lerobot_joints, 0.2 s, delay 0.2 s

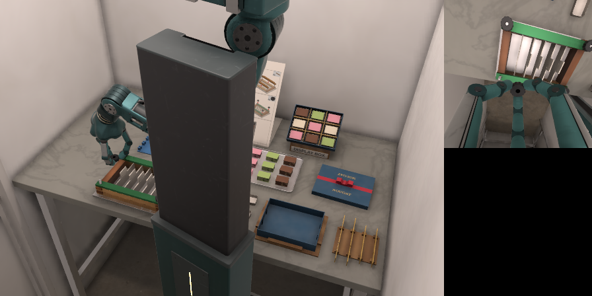R joints -108 12 103 -14 -78 -161, -23 411 151, 1 0 -100, -6 -100 0, 23, tips 0 -20 152, 17 10 152, -17 10 153. Torso joints 845. Base. Camera -661 -449 1012, 63 45 -63, 58 -81 0
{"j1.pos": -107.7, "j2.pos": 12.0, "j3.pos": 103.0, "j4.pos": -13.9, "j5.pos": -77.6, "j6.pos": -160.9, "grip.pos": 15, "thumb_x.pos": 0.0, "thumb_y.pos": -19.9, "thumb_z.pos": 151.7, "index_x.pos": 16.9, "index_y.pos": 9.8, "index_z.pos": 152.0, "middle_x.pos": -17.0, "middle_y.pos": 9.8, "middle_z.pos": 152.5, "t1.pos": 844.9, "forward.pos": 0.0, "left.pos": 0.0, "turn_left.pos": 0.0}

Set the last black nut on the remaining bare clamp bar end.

{"j1.pos": -110.1, "j2.pos": 17.5, "j3.pos": 91.2, "j4.pos": -14.1, "j5.pos": -71.3, "j6.pos": -159.1, "grip.pos": 5, "thumb_x.pos": 0.0, "thumb_y.pos": -14.8, "thumb_z.pos": 150.0, "index_x.pos": 11.1, "index_y.pos": 3.9, "index_z.pos": 149.0, "middle_x.pos": -11.0, "middle_y.pos": 3.8, "middle_z.pos": 149.5, "t1.pos": 844.9, "forward.pos": 0.1, "left.pos": 0.0, "turn_left.pos": 0.0}
